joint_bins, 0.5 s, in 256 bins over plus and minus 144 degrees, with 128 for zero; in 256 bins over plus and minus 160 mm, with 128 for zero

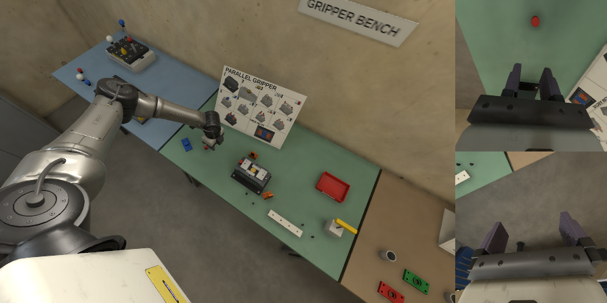R joints -31 104 7 120 88 -63 35, 368 -456 366, 0 0 -100, 0 -100 0, 94. L joints 54 55 -95 85 -110 55 -43, 457 387 114, 0 0 -100, 99 16 0, 36. Torso joints 630. Base. Head 45 64. Camera 204 44 898, 31 31 -90, 71 -71 0

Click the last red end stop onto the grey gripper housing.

128 128 128 128 128 128 128 255 125 129 128 121 131 123 121 96 128 128 128 128 128 128
